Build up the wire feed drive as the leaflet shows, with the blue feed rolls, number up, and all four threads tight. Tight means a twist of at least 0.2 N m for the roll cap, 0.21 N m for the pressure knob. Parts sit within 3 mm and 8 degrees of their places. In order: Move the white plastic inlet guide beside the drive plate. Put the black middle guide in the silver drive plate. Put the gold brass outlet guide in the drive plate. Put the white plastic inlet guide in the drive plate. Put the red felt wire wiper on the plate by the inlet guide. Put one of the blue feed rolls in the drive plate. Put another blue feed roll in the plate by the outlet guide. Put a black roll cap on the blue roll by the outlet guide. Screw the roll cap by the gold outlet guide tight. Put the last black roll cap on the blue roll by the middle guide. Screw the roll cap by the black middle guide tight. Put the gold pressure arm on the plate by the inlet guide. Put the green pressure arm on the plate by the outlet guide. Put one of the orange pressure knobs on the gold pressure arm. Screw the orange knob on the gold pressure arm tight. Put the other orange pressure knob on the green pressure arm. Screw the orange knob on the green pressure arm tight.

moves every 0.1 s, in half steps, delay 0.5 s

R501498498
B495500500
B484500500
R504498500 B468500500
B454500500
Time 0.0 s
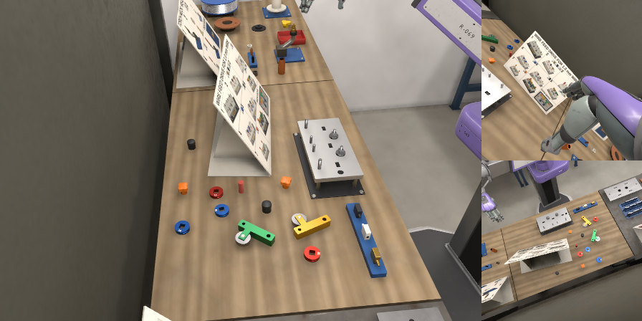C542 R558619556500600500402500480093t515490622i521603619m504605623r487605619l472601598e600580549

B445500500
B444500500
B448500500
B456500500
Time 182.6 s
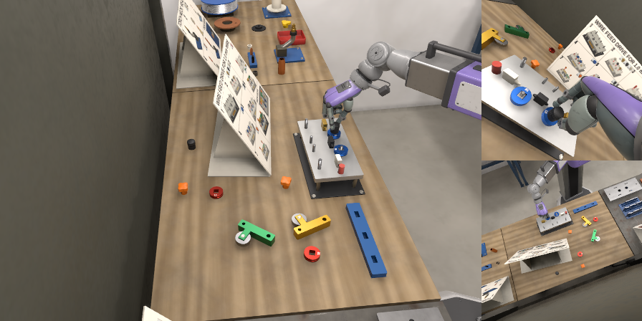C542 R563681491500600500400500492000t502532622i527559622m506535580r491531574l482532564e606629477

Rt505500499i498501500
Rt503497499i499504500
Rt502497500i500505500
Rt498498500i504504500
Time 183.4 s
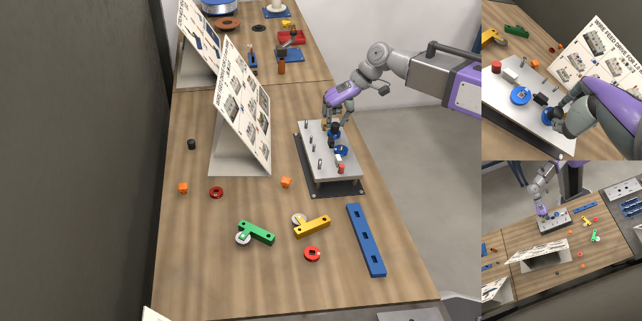C542 R563681491500600500400500492010t514525622i516567623m506535580r491531574l482532564e606629477

Rt503510499i499491498
Rt508511499i494489498
Rt510508499i494492498
Rt509507499
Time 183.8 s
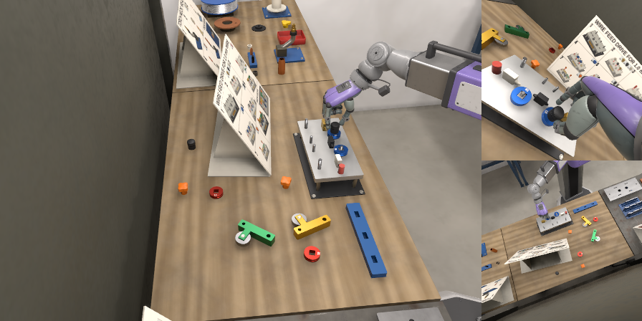C542 R563681491500600500400500492008t502527622i528566623m506535580r491531574l482532564e606629477

Rt510506498i496494498
Rt511506498i495494498
Rt511507498i494494498
Rt512507498i494494498
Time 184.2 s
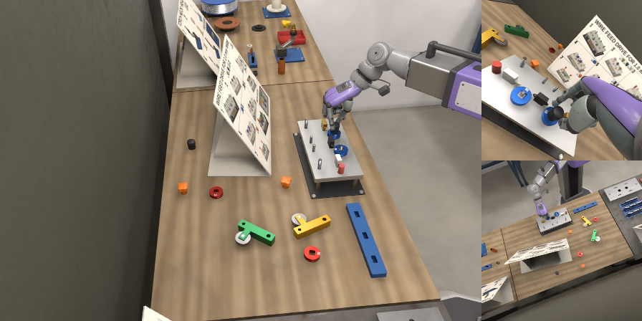C542 R563681491500600500400500492000t500534622i529558622m506535580r491531574l482532564e606629477

Rt512509497i494493498
Rt512510497i494492498
Rt511511497
Rt506501499i497501500
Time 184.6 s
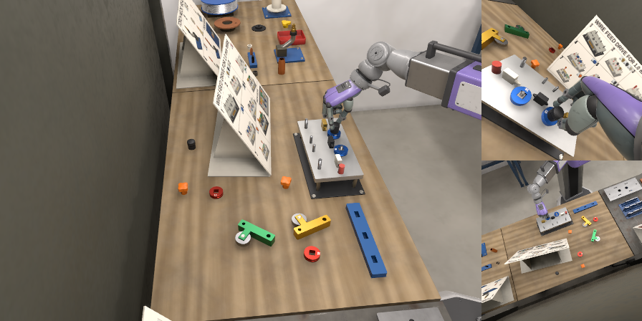C542 R563681491500600500400500492001t503532622i526560622m506535580r491531574l482532564e606629477

Rt504499499i499504500
Rt503497499i499506500
Rt500498500i501504500
Rt493500500i507501500
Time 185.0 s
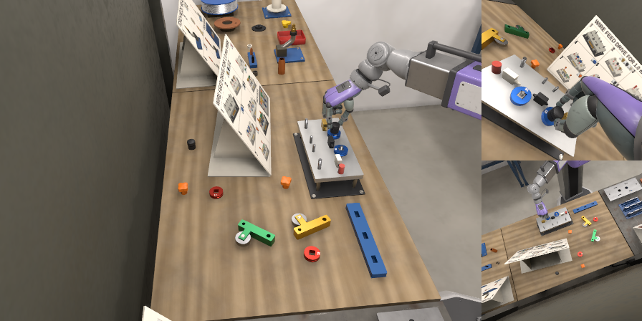C542 R563681491500600500400500492006t510528623i518564623m506535580r491531574l482532564e606629477

Rt487504500i513497500
Rt486507500i514494500
Rt491508500i508492499
Rt499509499i501491498
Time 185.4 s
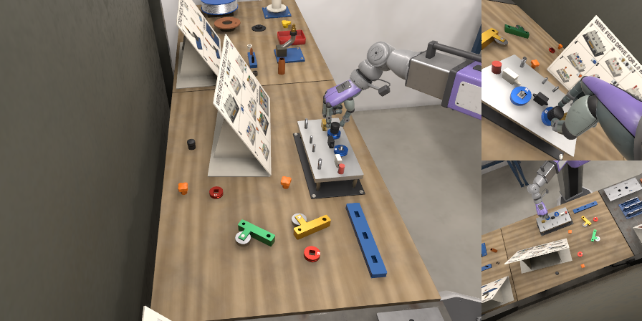C542 R563681491500600500400500492012t515525622i516568623m506535580r491531574l482532564e606629477

Rt506510499i495490498
Rt509511498i494490497
Rt509507499i495494498
Rt510506499
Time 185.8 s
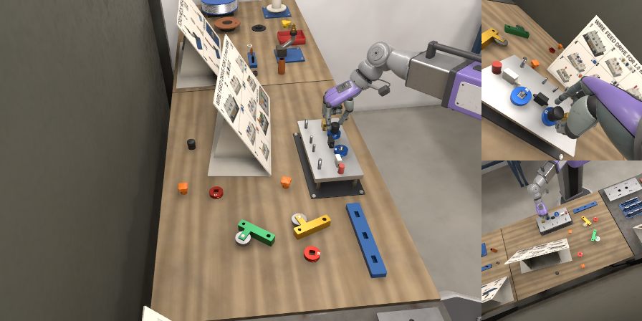C542 R563681491500600500400500492005t500529622i530564623m506535580r491531574l482532564e606629477

Ri495494499
Rt511507498i495494498
Rt512507498i494494498
Rt512508497i494493498
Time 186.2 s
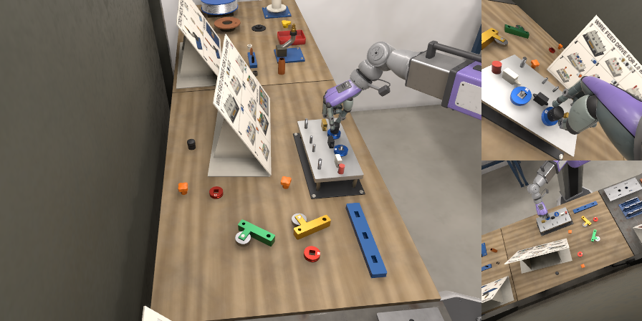C542 R564681491500600500400500492000t501534622i528558622m506535580r491531574l482532564e606629477

Rt512509497i494493498
Rt511511497i495492498
Rt510512497
Rt505500499i498503500
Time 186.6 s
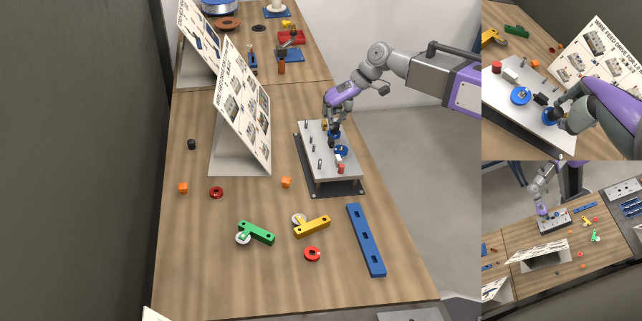C542 R563681491500600500400500492001t504531622i525560622m506535580r491531574l482532564e606629477

Rt503497499i499506500
Ri500506500
Rt496499500i505503500
Rt489502500i511499500
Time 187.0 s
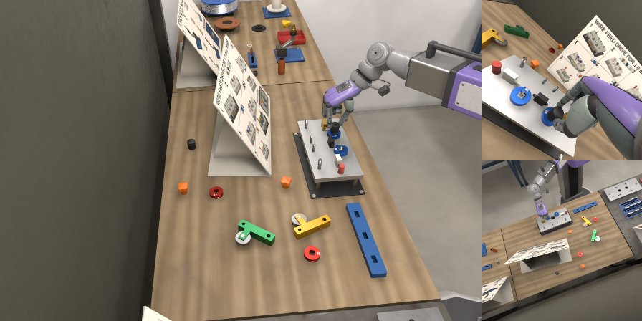C542 R563681491500600500400500492006t511527623i517563622m506535580r491531574l482532564e606629477

Rt486506500i514495499
Rt488507499i511493499
Rt496508500i504492499
Rt504510500i497491499
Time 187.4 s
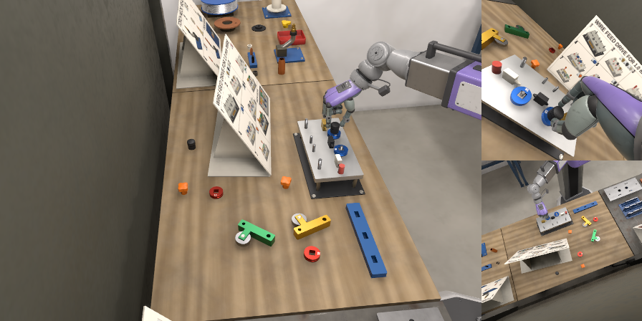C542 R563681491500600500400500492012t514525622i516569623m506535580r491531574l482532564e606629477

Rt508511499i493489498
Rt510508499
Rt509507499i496494498
Rt510507499i496494499
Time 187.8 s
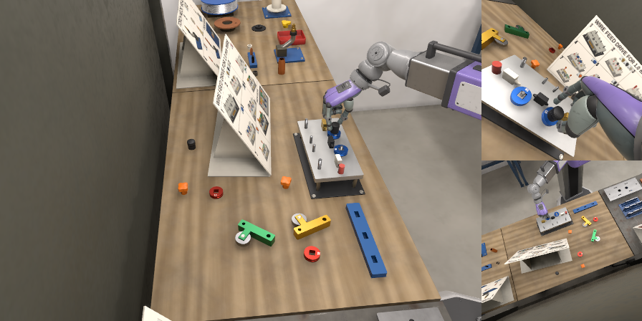C542 R563681491500600500400500492003t499531622i532563622m506535580r491531574l482532564e606629477

Rt511507498i495495498
Rt512507497i494495498
Rt512508497i493494498
Rt512509497i494494498
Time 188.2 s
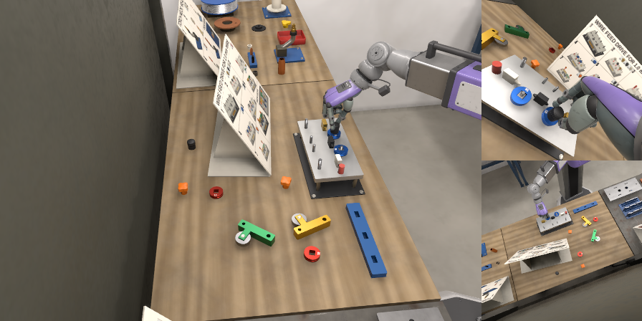C542 R563681491500600500400500492000t501534622i528558622m506535580r491531574l482532564e606629477

Rt511510497i495492498
Rt510511497
Rt504500499i497502500
Rt503498499i499504500
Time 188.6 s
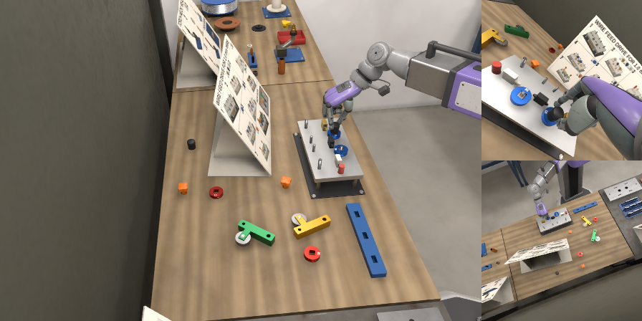C542 R563681491500600500400500492003t505530622i524561623m506535580r491531574l482532564e606629477

Rt502497499i499506500
Rt499498500i503504500
Rt492500500i509501500
Rt486504500i513496499
